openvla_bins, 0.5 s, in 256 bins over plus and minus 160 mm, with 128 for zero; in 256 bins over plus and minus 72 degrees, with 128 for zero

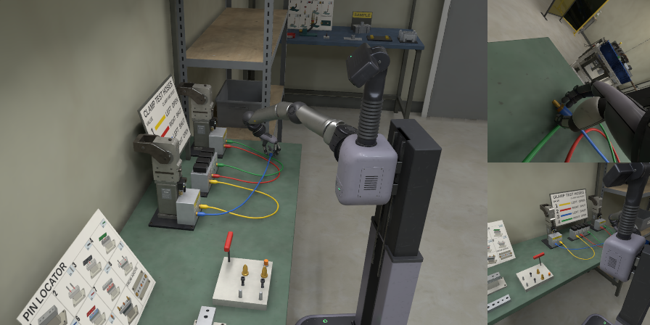R 127 -45 2226, 2 88 47, 99 4 -11, 23, tips 12 22 104, 20 57 105, 5 57 105, -8 34 55. Base. Camera 1893, 1 -88 -48

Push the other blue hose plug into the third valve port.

128 133 121 128 128 128 73 128 128 128 128 128 128 128 128 128 128 128 128 128 128 128
